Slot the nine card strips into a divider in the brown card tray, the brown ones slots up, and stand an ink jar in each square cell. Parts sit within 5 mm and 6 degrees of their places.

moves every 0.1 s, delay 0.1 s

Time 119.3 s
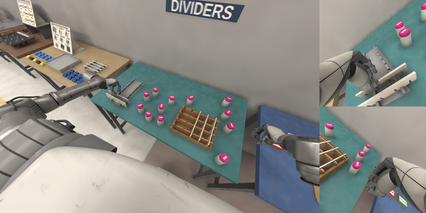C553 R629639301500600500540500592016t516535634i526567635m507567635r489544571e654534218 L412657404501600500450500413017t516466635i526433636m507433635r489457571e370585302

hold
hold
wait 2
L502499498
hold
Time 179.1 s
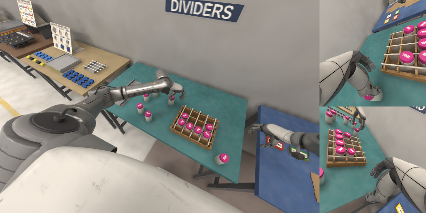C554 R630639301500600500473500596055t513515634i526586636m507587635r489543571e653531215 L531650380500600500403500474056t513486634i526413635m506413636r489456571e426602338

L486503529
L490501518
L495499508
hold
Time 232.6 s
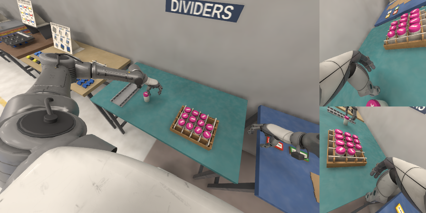C554 R630639301500600500473500596055t513515634i526586636m507587635r489543571e654531215 L489651393501600500404501473055t513485634i525414635m507413635r489457571e398562342

L466501517
L476500511
L488500505
hold
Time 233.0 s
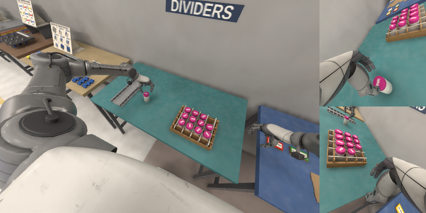C554 R631639301500600500473500596055t513515634i526586636m507587635r489543571e654531215 L472652402501600500404500473055t513485634i525414635m507413635r489457571e395561340

hold
hold
hold
hold
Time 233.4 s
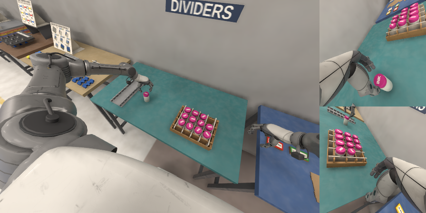C554 R630639301500600500473500596055t513515634i526586636m507587635r489543571e654531215 L471652403500600500404500473055t513485634i525414635m507413635r489457571e395561340

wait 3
L500506498
L500513497
L500517497
L499516499e507507503
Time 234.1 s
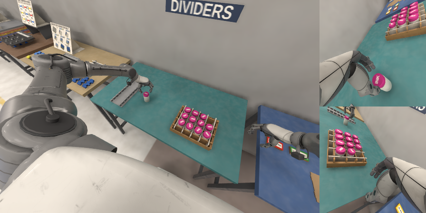C554 R630639301500600500473500596055t513515634i526586636m507587635r489543571e654531215 L472655403500600500404500473055t513485634i525414635m507413635r489457571e396563340

L499513499e507506503
L500507499e505506502
hold
hold
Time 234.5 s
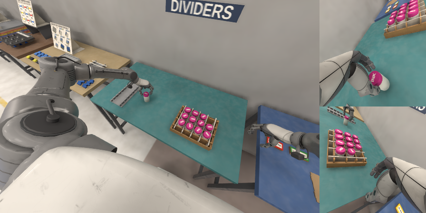C554 R630639301500600500473500596055t513515634i526586636m507587635r489543571e654531215 L472660402500600499404500473055t513485634i525414635m507413635r489457571e397565341

hold
hold
L499500499t500498500i500501500m500502500
Lt501495500i500505500m500505500
L500501499t501492500i500508500m500508500
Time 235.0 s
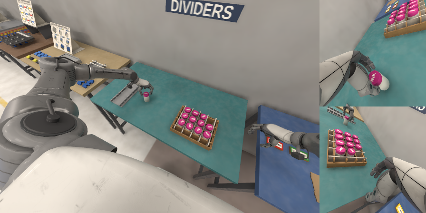C554 R630639301500600500473500596055t513515634i526586636m507587635r489543571e654531215 L472660402500600500404500473055t513485634i525414635m507413635r489457571e397565341

Lt502490500i500511500m500510500
L500501498t501493500i500511500m500511500
L500499498t500498500i500500499m500500499
L500490498t501488497i499501499m500502498r500500498
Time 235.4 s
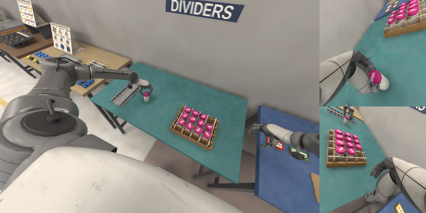C554 R630639301500600500473500596055t513515634i526586636m507587635r489543571e654531215 L472661403500600500404500473040t514479634i526422636m507422636r489457571e397566341

L499480499t502479495i499504498m500505497r500500497
L500470499t501480495i499508498m500508497r500500497
L505466496t501481496i499512498m500512497r500500497
L516467491t501481496r500500497
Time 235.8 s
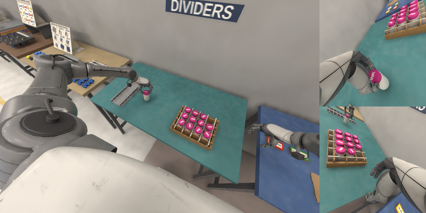C554 R630639301500600500473500596055t513515634i526586636m507587635r489543571e654531215 L471656402500600500404500473039t514476634i526421635m507421635r489457569e395562340

L528473484t501481496r500500497
L539479478t501480495r500499497
L545483475500500500500t501479495r500499497e514496510
L548486474t501479495r500499497e517501511
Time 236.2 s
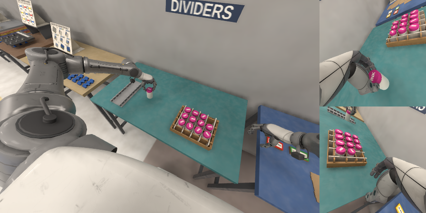C554 R631639301500600500473500596055t513515634i526586636m507587635r489543571e654531215 L482643397500600500404500473038t514477634i526423635m507422635r489456565e396556341

L548487473t501479495e518509510
L547489472t501479495r500499498e520514510
L547488473t501479495
L547488474t501479495r500498499
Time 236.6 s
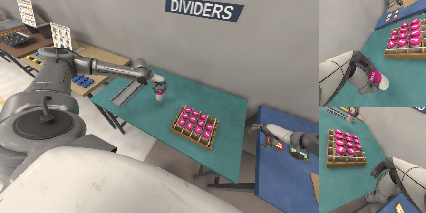C554 R630639301500600500473500596055t513515634i526586636m507587635r489543571e653531215 L500639388499600500404499473038t514477634i526423635m507422635r489455562e402559345

L548488474t501479495
L547489473t501479495
L547489473t501479495
L546488474t501479495
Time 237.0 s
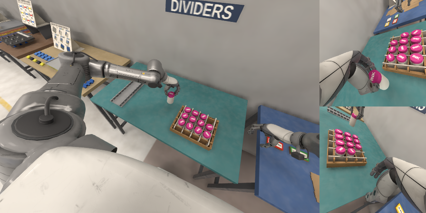C554 R630639301500600500473500596055t513515634i526586636m507587635r489543571e654531215 L520634377500600500404499473038t514477634i526423635m507422635r489453560e414565350

L545489474t501479495
L545493474t501479495e542511508
L546497474501500500500t501479495e546510507
L547498474t501479495
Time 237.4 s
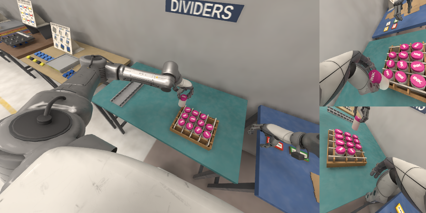C554 R630639301500600500473500596055t513515634i526586636m507587635r489543571e653531215 L542630366500600500404499473038t514477634i526423635m507422635r489453560e429570354

L547498473t501479495
L547498473t501479495
L547498473t501479495
L547499473t501479495
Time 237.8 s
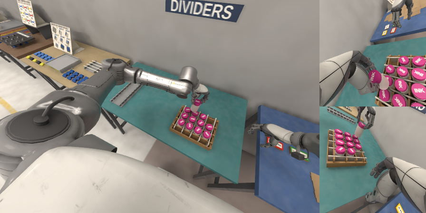C554 R630639301500600500473500596055t513515634i526586636m507587635r489543571e653531215 L560630357499600500404499473038t514477634i526423635m507422635r489453560e449575355

L547500473t501479495
L544504475t501479495e548506489
L538509478t501479495
L525517485t501479495
